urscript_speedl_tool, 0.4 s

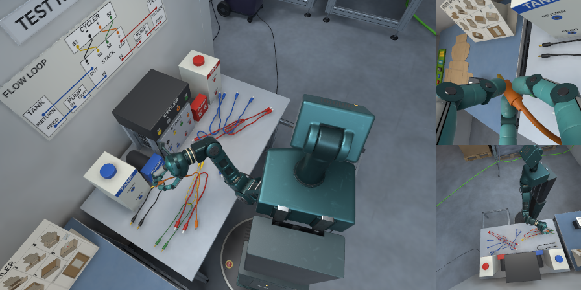R -283 911 373, -72 59 -37, 53 81 26, 10, tips 0 -12 150, 12 7 151, -12 7 151. Base. Camera 2055, -6 86 50, 100 6 0

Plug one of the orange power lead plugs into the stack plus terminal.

speedl(in_tool([0.174, 0.023, -0.050, 0.00, 0.44, 0.31]), a=5)
rq_move(255)
set_thumb([0.000, 0.004, -0.002])
set_index([-0.013, -0.006, -0.011])
set_middle([0.012, -0.004, -0.013])
set_base([0.000, 0.000, 0.000])
